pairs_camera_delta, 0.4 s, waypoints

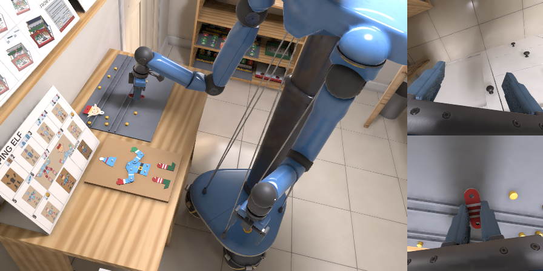R -301 -183 1553, -27 62 74, 14 78 -61, 21. L 145 328 1182, -15 68 72, 77 54 -35, 94. Base. Camera 1120, 13 -66 -74

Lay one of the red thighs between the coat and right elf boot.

R: position x=+45 y=+108 z=-98 rotation rx=-0.7 ry=+1.3 rz=-3.5 grip=-11 | L: position x=+0 y=+0 z=+0 | base forward=+0 left=+0 turn_left=+0.0
